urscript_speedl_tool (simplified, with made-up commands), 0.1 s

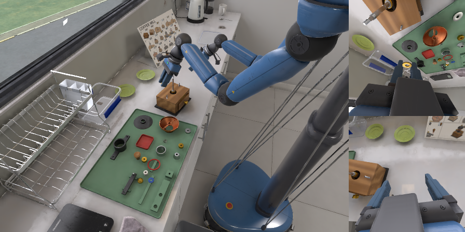R 119 735 1172, -64 75 13, 20 0 98, 94. L -51 658 878, -43 89 -16, 36 0 -93, 23. Base. Camera 1737, 1 71 70, 100 -1 0

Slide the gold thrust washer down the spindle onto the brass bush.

right: speedl(in_tool([0.000, 0.000, 0.000, 0.00, 0.00, 0.00]), a=5)
right: rq_move(0)
left: speedl(in_tool([0.076, -0.139, -0.098, 0.20, -0.02, 0.33]), a=5)
left: rq_move(254)
set_base([0.000, 0.000, 0.00])
